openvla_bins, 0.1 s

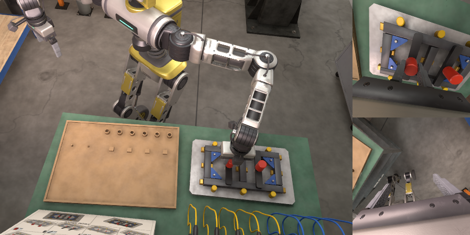R -506 -285 1082, -6 52 85, -75 -59 31, 110. L 204 164 1015, -5 52 85, 100 7 2, 30. Base. Camera 1032, 6 -52 -85

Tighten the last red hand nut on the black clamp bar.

128 128 128 128 128 128 255 128 128 128 128 129 128 103 128 128 128
